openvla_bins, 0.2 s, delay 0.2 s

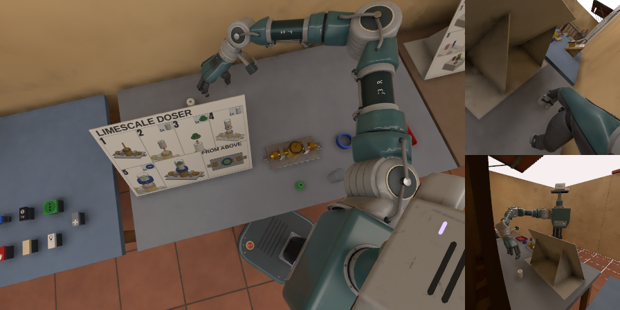R -56 -235 830, 2 27 96, -91 41 -10, 58, tips 15 10 124, 24 83 125, 7 83 125, -10 40 66, -21 39 60. Base. Camera 832, -1 -27 -96

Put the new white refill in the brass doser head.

107 136 133 128 128 128 154 128 128 128 128 128 128 128 128 128 128 128 128 128 128 128 128 128 128
